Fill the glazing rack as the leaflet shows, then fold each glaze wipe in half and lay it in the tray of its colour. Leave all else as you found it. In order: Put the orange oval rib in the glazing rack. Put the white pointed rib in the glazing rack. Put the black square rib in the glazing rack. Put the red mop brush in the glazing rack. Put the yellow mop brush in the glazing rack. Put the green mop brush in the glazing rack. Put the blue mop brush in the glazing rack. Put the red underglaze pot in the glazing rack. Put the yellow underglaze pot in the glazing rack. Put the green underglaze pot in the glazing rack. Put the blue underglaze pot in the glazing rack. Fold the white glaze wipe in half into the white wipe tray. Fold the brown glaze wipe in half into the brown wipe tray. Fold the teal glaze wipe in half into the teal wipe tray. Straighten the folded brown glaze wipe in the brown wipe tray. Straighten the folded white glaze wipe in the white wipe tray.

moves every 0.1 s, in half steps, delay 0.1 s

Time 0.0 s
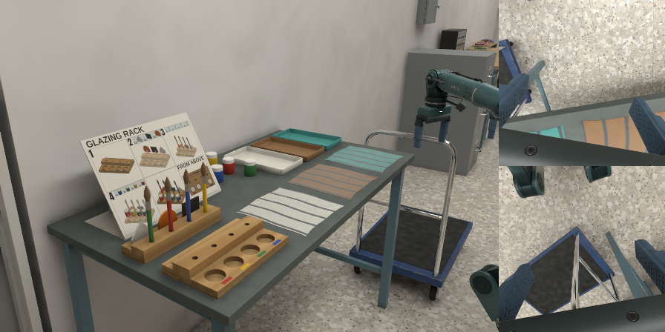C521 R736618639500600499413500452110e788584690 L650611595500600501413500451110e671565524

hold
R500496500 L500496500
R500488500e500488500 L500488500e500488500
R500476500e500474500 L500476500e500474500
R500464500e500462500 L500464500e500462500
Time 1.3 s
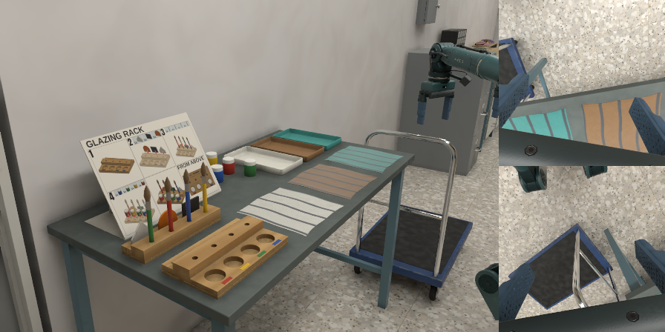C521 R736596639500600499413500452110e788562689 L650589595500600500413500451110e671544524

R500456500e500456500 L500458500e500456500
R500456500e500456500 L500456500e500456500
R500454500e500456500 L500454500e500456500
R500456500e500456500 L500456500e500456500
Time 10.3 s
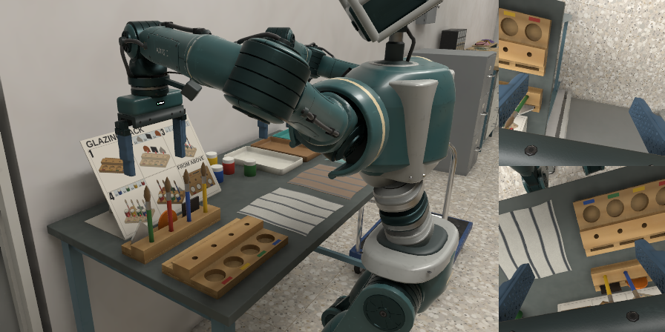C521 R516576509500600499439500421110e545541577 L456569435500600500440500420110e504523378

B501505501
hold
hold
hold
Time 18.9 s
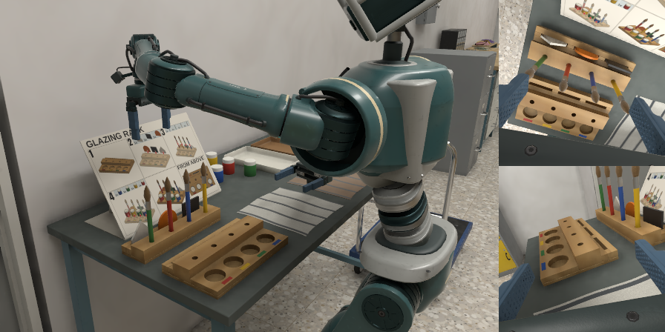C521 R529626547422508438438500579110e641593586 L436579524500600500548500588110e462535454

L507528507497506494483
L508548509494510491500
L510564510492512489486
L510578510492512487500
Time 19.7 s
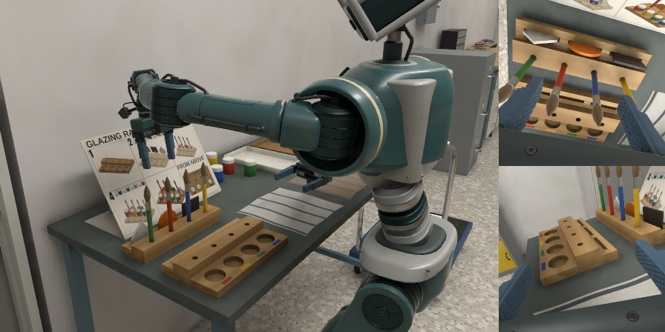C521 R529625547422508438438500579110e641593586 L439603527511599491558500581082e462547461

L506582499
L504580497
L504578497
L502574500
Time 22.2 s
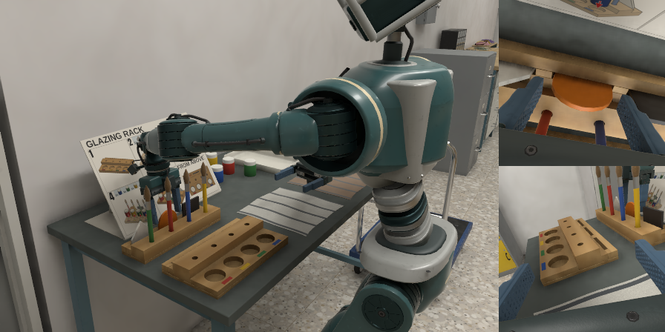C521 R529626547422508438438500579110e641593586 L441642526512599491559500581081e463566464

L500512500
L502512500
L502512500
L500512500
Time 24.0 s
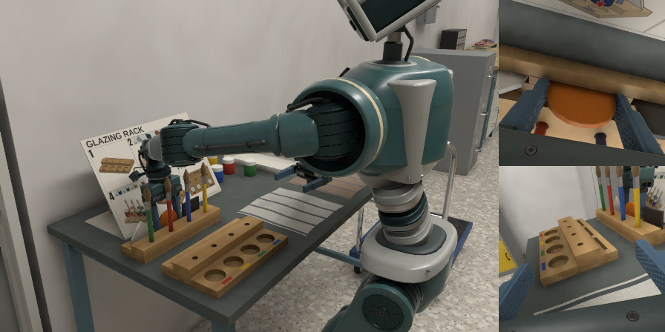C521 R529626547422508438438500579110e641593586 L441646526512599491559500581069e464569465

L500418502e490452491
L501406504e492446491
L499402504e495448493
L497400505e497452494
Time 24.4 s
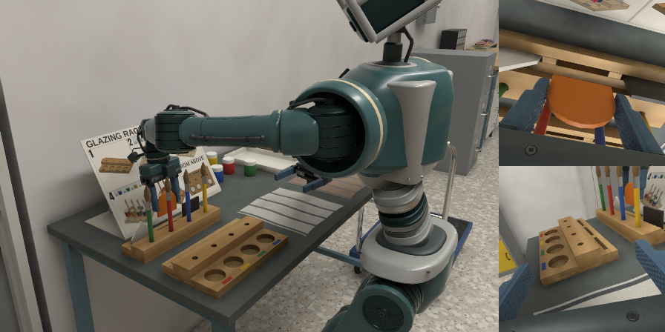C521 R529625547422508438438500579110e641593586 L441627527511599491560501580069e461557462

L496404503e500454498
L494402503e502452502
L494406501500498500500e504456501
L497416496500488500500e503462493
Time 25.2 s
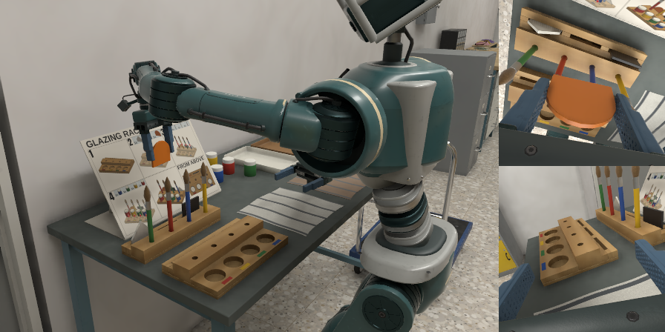C521 R529625547422508438438500579110e641594587 L440595526511599493547501588069e461543459

L505490483498460502500
L505494483500460502500
L505496483501460504500e497490468
L505496483501462504500e497488470
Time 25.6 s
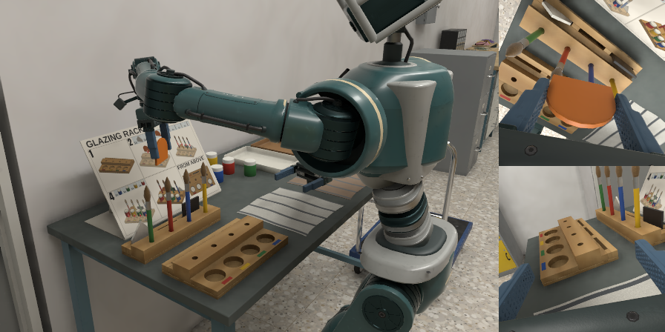C521 R529626547422508438438500579110e641594587 L441593522511599496516502599069e460541451

L507496483500462502500e497490472
L507496483500462502500
L505498483498462502500
L505498483498460502500
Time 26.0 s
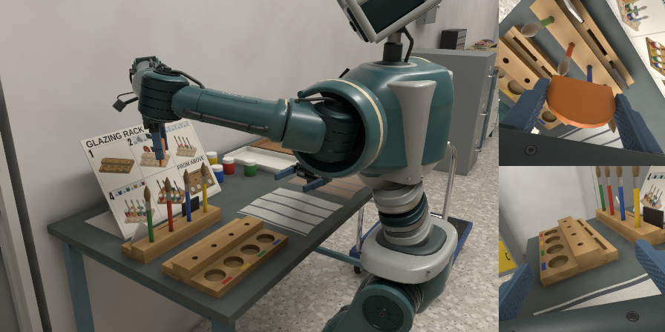C521 R529626547422508438438500579110e641594587 L443592518509600499492502600069e460540447

L507500483500460502500
L507500481500460502500
L507502481500462502500
L509502480500462502500
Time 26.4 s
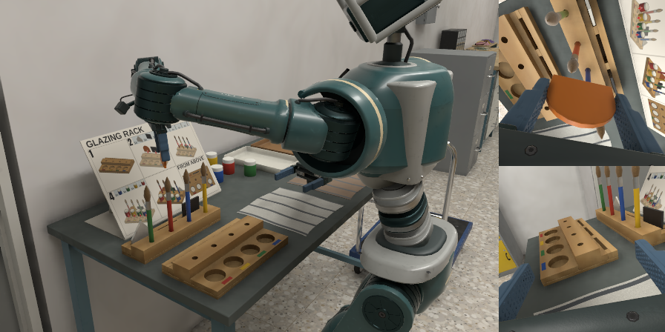C521 R529626547422508438438500579110e641594587 L444592515508600501463502593069e459540441

L508502478500460502500e501492469
L508502478500460500500e503490471
L510502478500462500500
L510504478500462500500
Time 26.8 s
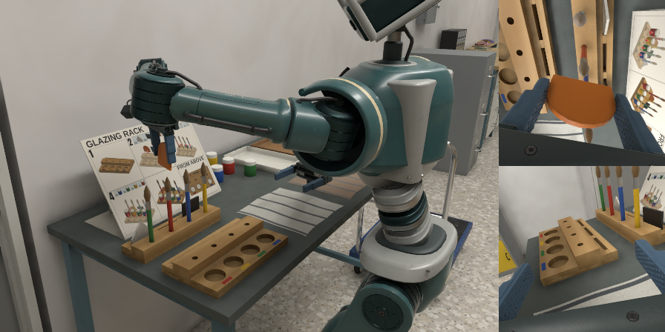C521 R529626547422508438438500579110e641594586 L446592510506600504436501577069e460539433

L510504478500462500500
L510506478500460500500
L510506478500460500500
L512508478500460500500
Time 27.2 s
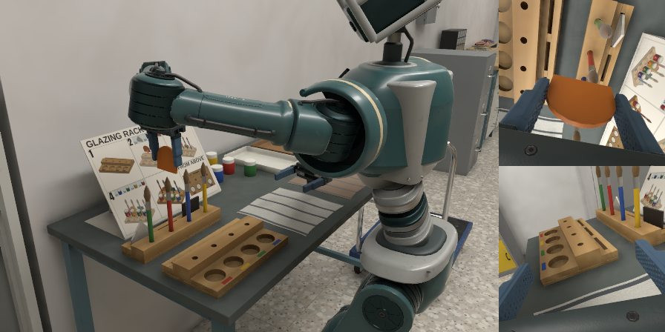C521 R529626547422508438438500579110e641594587 L448593505504600505419500559069e460539429

L512510478500462500500
L512510478502462500500
L512510476502460500500e507498470
L512512476502460500500
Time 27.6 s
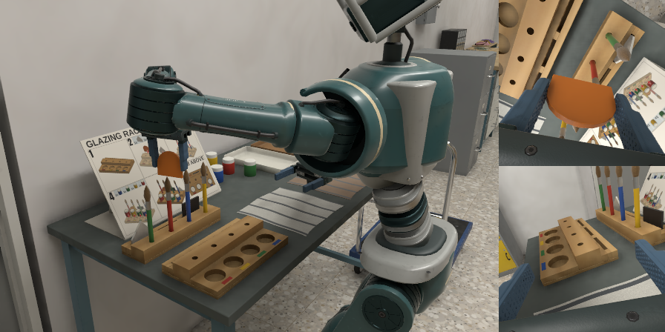C521 R529626547422508438438500579110e641594587 L450595500502600507405500530069e461540421

L510514476500462500500
L510516476500462500500
L512518478502462500500
L513520480502460500500
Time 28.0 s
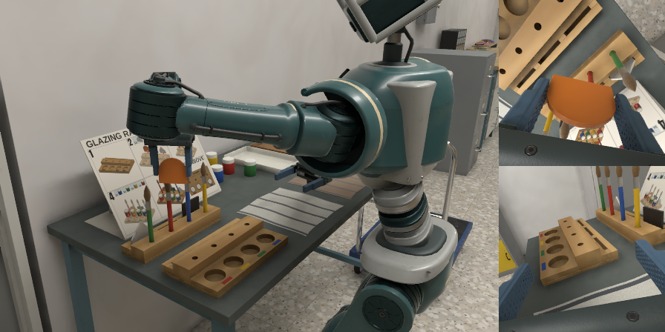C521 R529626547422508438438500579110e641594587 L452598495500600508400499505069e462540417

L511520480502460500500
L509524480502460500500
L507528481502462500500e507504481
L505534483500462500500
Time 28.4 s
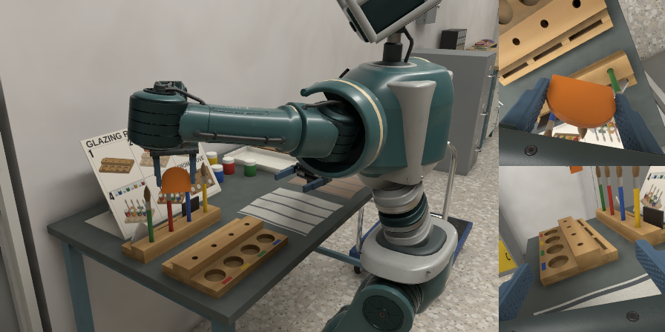C521 R529626547422508438438500579110e641594587 L455602491497600509403500476069e464543412

L506536485502460502500
L506544485502460502500
L506548487502460502500
L504550489502462502500
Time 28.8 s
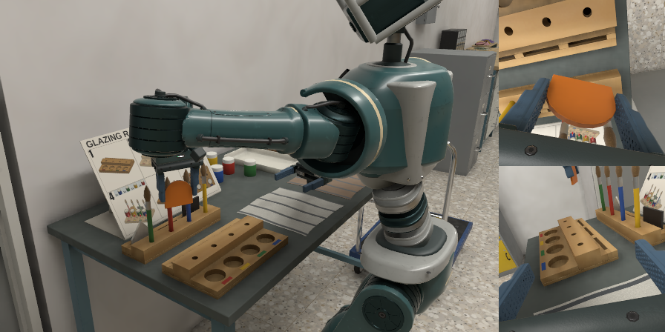C521 R529626547422508438438500579110e641594587 L456610488494599509414499450069e464545409

L504550489502462502500
L504558489502462502500
L504568489502464502500
L503576493502474502500e494520511
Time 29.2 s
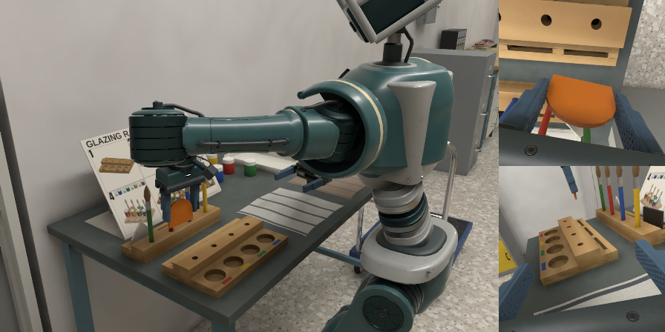C521 R529626547422508438438500579110e641594587 L457623485490599508434500425069e464550409

L501582496502486502500
L500568498
L498548498
L498524498
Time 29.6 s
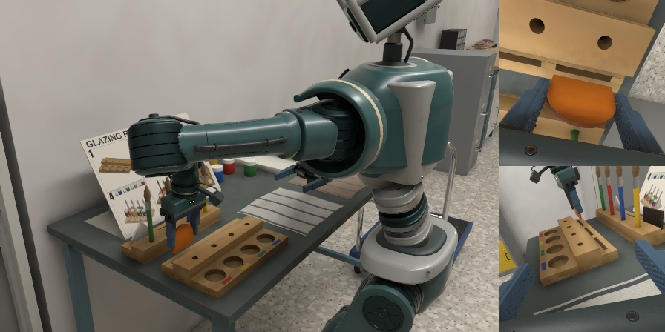C521 R529626547422508438438500579110e641594587 L457639484489599508441500419069e463555412

L500508500
hold
hold
hold
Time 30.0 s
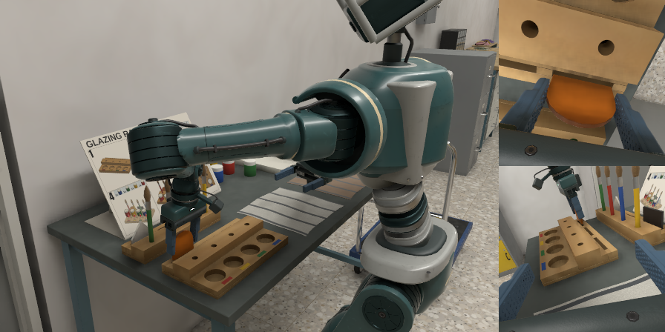C521 R529626547422508438438500579110e641594587 L457641484488599508441500419069e463555412

hold
L498502498
L498504498
L498508498
L500510500
L500512500
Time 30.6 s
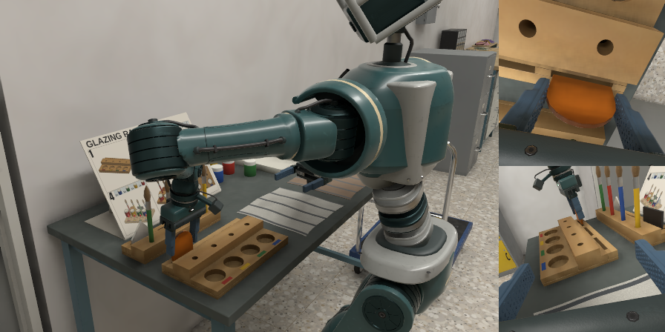C521 R529626547422508438438500579110e641594587 L457642484488599508441500419069e463556412

L500512500
L500512498
L502512498
L502512500
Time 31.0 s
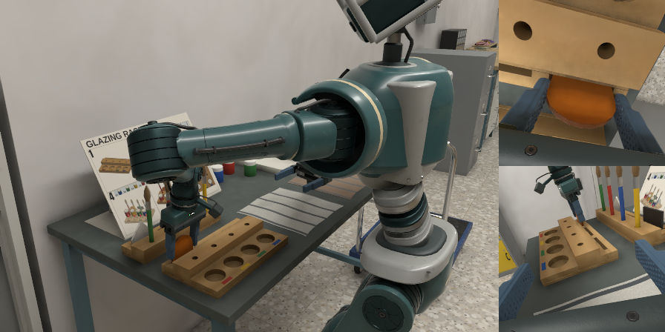C521 R529626547422508438438500579110e641594587 L457644484488599508441500419069e462557412

L500512500
L498510500
L500508500
L502506500
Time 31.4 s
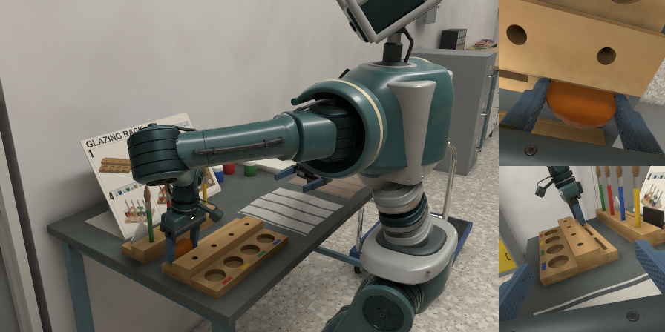C521 R529626547422508438438500579110e641594587 L457646484488599508441500419069e462557413

hold
L500500500
hold
hold
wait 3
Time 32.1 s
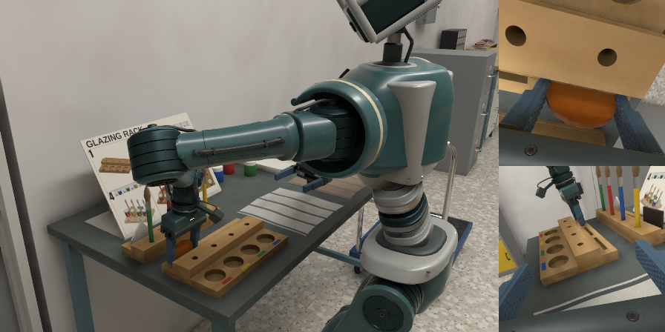C521 R529626547422508438438500579110e641594587 L457647484489599508441500419069e462558413

L500500500500500500514
L500500500500500500511
hold
hold
hold
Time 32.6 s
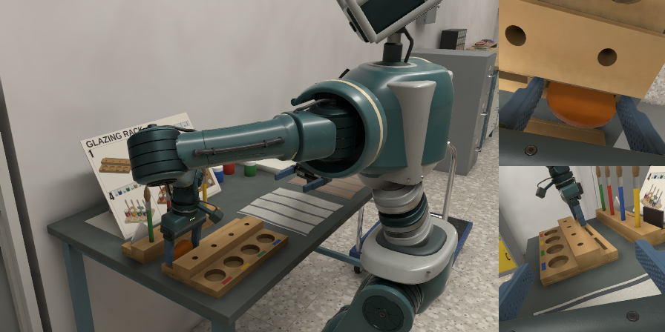C521 R529626547422508438438500579110e641594587 L457647484488599508441500419080e462558413

hold
L500484500
L500466498
L500442498
L500424500500502500500
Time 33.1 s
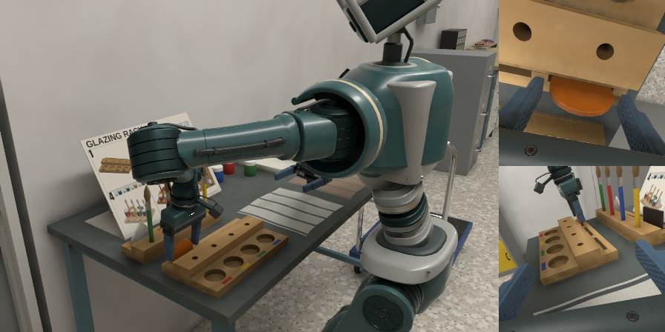C521 R529626547422508438438500579110e641594587 L457642483488599508441500419080e463557412

L501416504498514500500
L497420505498526498500
L495432507498534498500
L493446507498538498500e504476497
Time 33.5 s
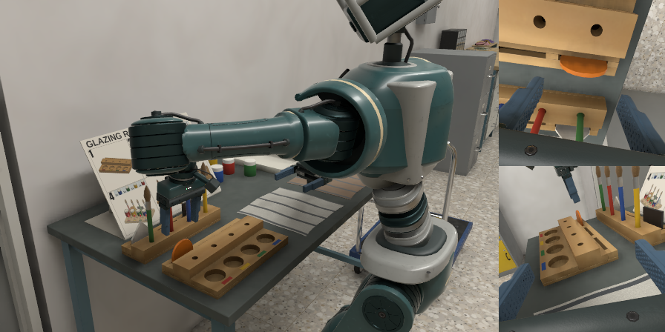C521 R529626547422508438438500579110e641594587 L456625484490599509431500428080e464552408

L493452505498538498500
L491454506495538497500
L491458506496538499500
L490462510498538498500
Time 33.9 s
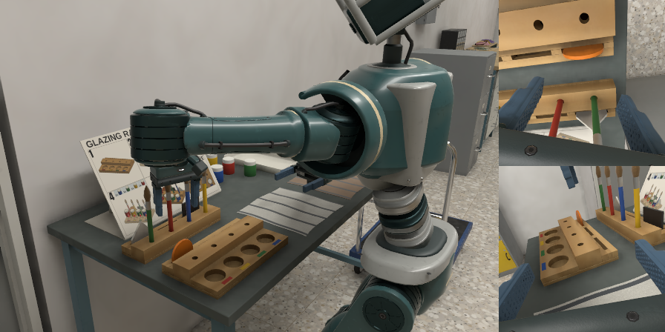C521 R529625547422508438438500579110e641594587 L455615485494599509414500449080e465547407

L490466510498538498500
L490470510498538498500
L486472511498540500500
L484476511498538500500
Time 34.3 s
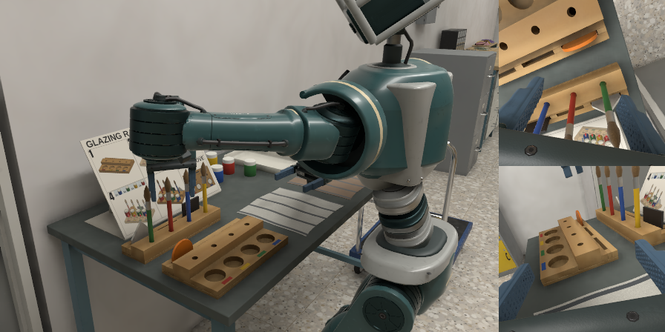C521 R529626547422508438438500579110e641594587 L453608487498600509403500475080e465545409

L484480511498538500500e494488515
L484482513500538500500e495488517
L484484515500538500500
L482486513498538500500
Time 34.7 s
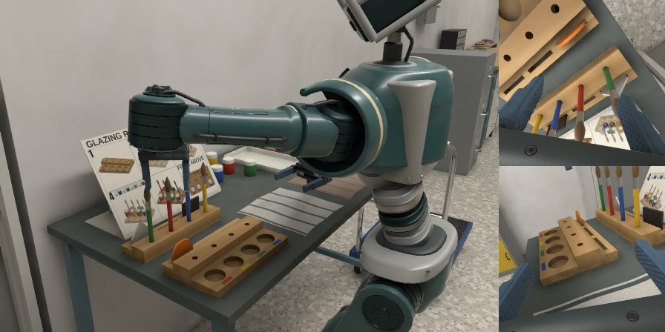C521 R529626547422508438438500579110e641594587 L449603490500600509400500506080e463543413

L482486515498540500500
L484488515498538500500
L482488515498538500500
L480490516500538500500
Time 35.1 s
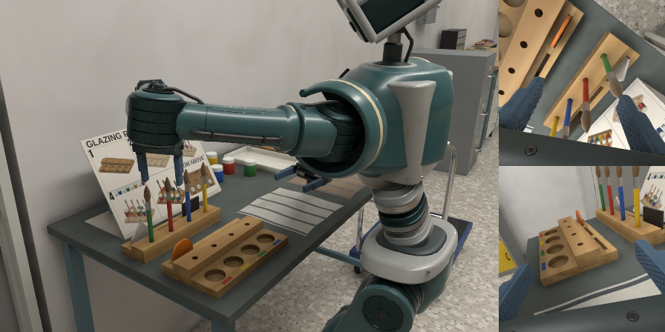C521 R529626547422508438438500579110e641594587 L446601493502600507405500531080e462543416

L480492516500538500500
L480494514500538500500e495492521
L482494513498538500500
L482494511500538502500
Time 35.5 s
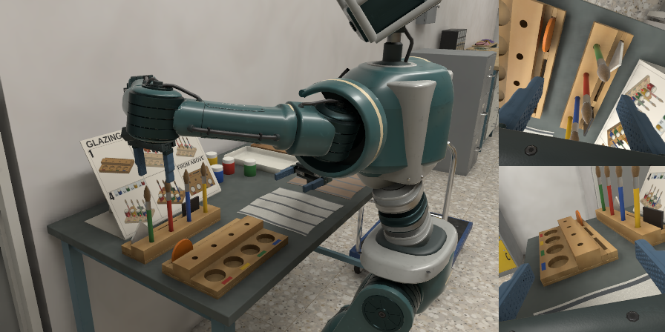C521 R529625547422508438438500579110e641594587 L441599496504600506417500556080e461542421

L484496511500540500500
L484494511500538500500
L484496513500538500500
L484496513500538500500
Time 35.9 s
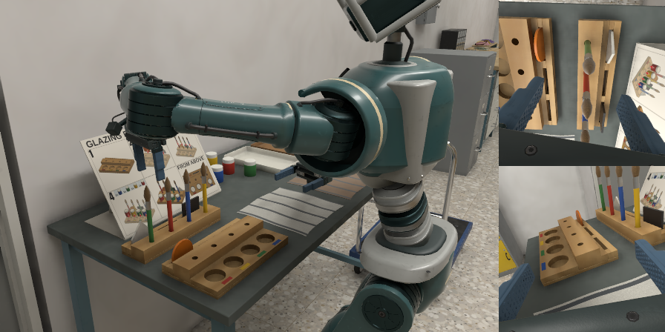C521 R529626547422508438438500579110e641593586 L438598499506600504436501577080e460542425

L486498511500538498500
L486498511500538498500
L486498511500538500500
L486500513500538500500e498496525
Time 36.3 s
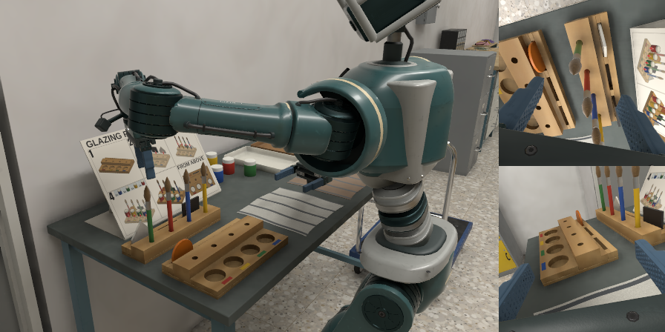C521 R529626547422508438438500579110e641593586 L435598501508600502460501591080e459543430

L486500511500538498500
L486500511500538498500
L487502508500538498500
L489502508500540498500
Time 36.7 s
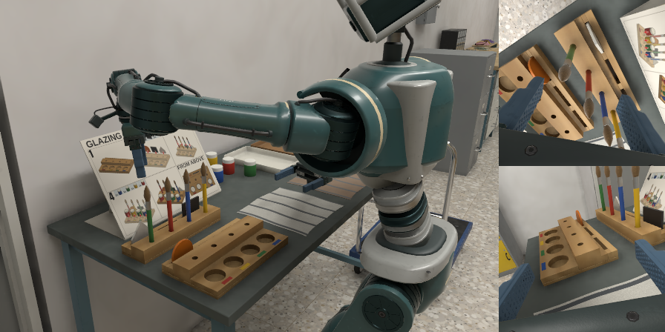C521 R529626547422508438438500579110e641594586 L432598504509600499490502599080e459543436

L489502508500538498500
L490502510500538498500
L489504508499538496500
L487506508499538496500
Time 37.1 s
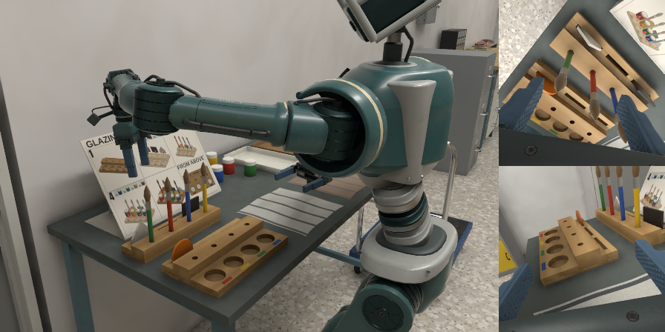C521 R529626547422508438438500579110e641593586 L430598506511599496518502598080e459544441

L487508508502538498500e500500524
L487508508502538498500
L487512508500538498500
L489522508500538498500
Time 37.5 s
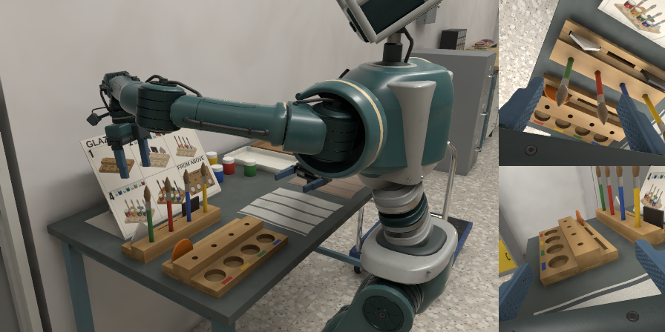C521 R529626547422508438438500579110e641594587 L427600507512599494541501591080e459545444

L493546505500530498500
L496568503500522498500
L500586500
L502590498e498536502
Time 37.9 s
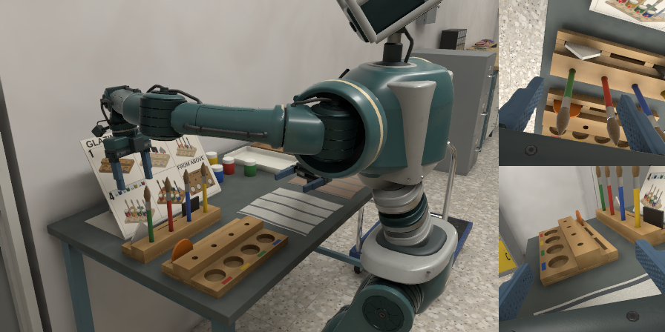C521 R529626547422508438438500579110e641594587 L426613508512599491559501581080e459552449

L501592496e500534502
L502584498
L502568500
L502544500
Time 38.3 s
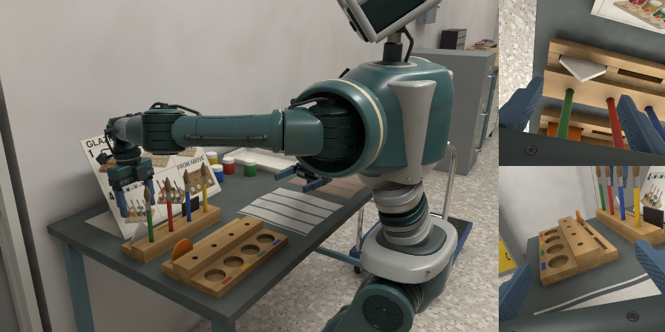C521 R529626547422508438438500579110e641594586 L426629508512599491559501581080e459557450

L500522500
hold
hold
hold
L500502500
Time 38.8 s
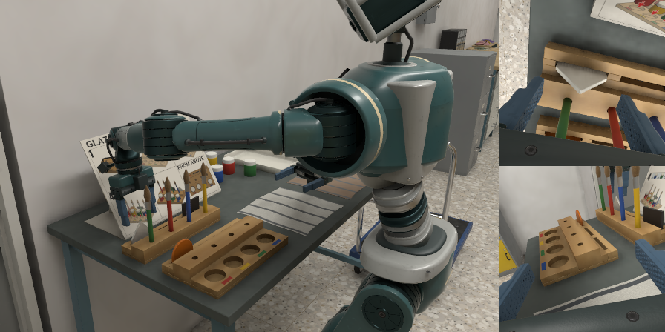C521 R529626547422508438438500579110e641594587 L426633508512599491559501581080e459561450

L500508500
L500512500
L500512500500502500500
L502512498
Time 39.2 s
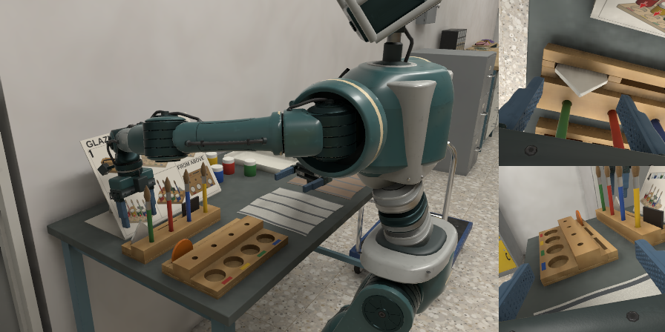C521 R529626547422508438438500579110e641594586 L426635508512599491559501581080e459561451

L502512498
L502512498
L500512500
L500512500
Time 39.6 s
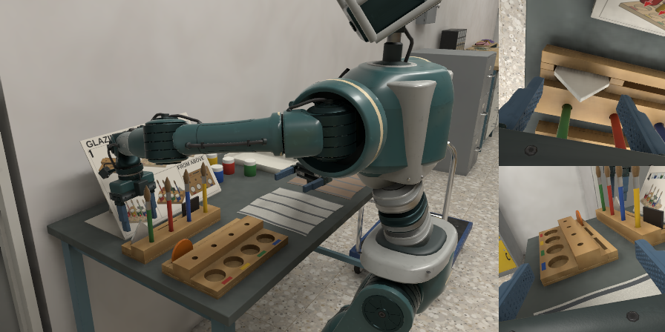C521 R529626547422508438438500579110e641594586 L427637507512599491559501581080e459563451

L500512500
L500512500
L500512500502500500500
L500512498
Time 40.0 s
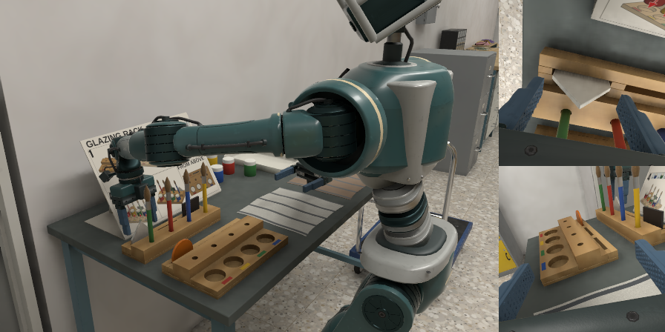C521 R529626547422508438438500579110e641594586 L427640507511599491559501581080e459564451

L500512498
L500512498
L500512500
L500512500
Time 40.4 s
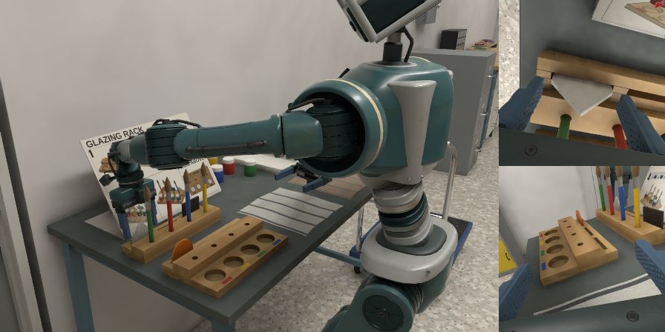C521 R529626547422508438438500579110e641594586 L427642507512599492559500581080e459566451

L502512500
L502512500
L502512500
L502512500500502502500
